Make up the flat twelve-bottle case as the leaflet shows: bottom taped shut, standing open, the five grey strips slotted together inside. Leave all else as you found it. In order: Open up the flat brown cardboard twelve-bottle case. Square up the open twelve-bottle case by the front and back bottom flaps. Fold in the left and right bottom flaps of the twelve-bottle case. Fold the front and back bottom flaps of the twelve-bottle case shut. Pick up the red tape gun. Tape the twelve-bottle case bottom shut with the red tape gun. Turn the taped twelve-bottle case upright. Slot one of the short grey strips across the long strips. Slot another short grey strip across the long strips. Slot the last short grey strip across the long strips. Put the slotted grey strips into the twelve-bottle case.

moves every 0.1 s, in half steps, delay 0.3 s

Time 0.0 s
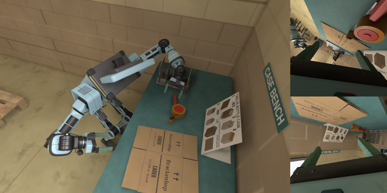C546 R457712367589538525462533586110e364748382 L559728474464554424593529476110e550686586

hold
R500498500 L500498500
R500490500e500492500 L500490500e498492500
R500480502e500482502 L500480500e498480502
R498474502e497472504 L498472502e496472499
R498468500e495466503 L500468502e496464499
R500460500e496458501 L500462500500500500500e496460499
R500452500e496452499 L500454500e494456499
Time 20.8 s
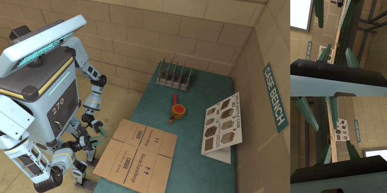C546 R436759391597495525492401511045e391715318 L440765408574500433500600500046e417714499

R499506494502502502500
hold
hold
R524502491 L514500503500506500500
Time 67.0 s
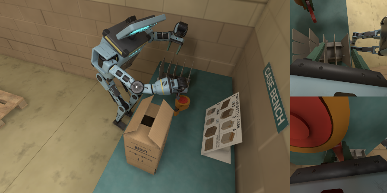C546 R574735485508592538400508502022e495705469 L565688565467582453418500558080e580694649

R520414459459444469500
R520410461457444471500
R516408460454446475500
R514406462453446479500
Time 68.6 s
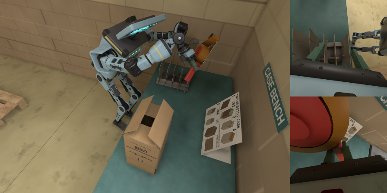C546 R582649454559570460519440423022e488654462 L565688565467582453418500558080e580694649

R482412488436468512500
R484420491435468510500
R481426492435472512500
R478426496434476513500
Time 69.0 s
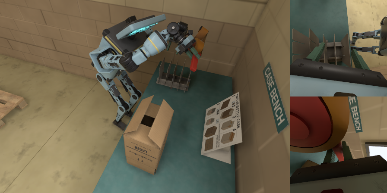C546 R578628451568551447540414469022e481645461 L564688565467582453418500558080e580694649

R482434500434476513500e462478488
R485444503432476513500e458484484
R485452505432478513500
R486460509432480513500
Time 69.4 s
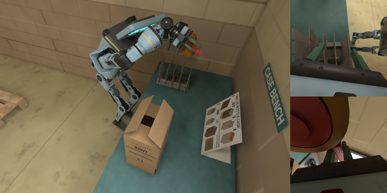C546 R573610449577526441551420531022e472639458 L565688565467582453418500558080e580694649

R488472518431480511500
R491484525431478509500e465520471
R490494531431478507500e468532467
R487500536430480504500
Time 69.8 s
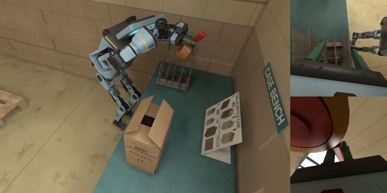C546 R571602451583505445550449570022e465638455 L565688565467582453418500558080e580694649

R479504545428482502500
R473508552428482502500
R468512557427484500500
R466514557429486496500
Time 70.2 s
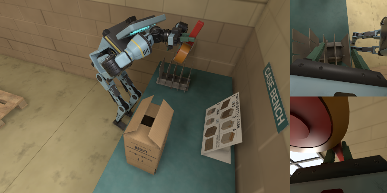C546 R568601458591483462538497592022e458643448 L565688565467582453418500558080e580694649

R470514549442490497500
R477512536460494498500
R488504520478496498500
hold
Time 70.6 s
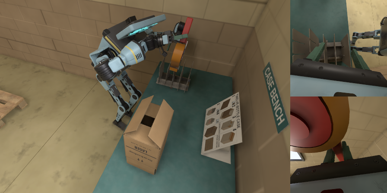C546 R561604470593467485529546584022e448647443 L564688565467582453418500558080e580694649

hold
R500498500
hold
hold
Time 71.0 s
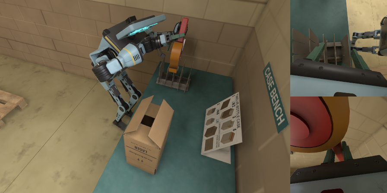C546 R559606474593465492528557577022e444649442 L565688565467582453418500558080e580694649

hold
R500496502
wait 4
B500497500
B501493500
B502489499
